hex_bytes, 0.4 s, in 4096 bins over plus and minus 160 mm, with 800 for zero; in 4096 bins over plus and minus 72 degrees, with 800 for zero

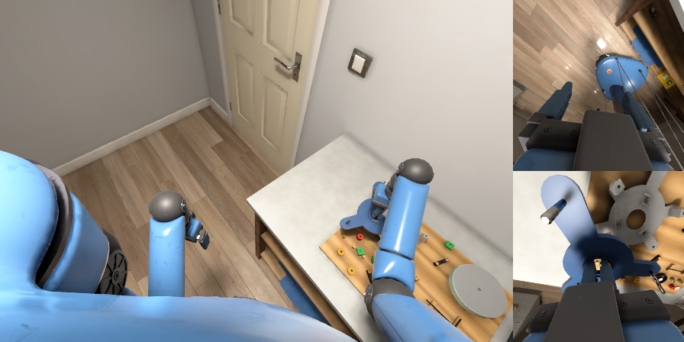R 394 742 323, -4 100 -8, 90 0 -43, 11. L -201 726 239, 0 100 0, 95 0 -31, 94. Base. Camera 881, 0 83 56, 100 0 0

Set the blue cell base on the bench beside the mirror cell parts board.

7F735F8057DD7C86D0B92800800800800800800000800800800
